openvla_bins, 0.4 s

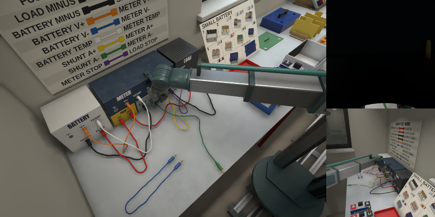R -39 -35 849, -17 35 92, 79 -52 34, 22. Base. Camera 700, -6 -60 -80

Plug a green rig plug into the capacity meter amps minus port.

131 122 112 128 128 128 61 128 128 128
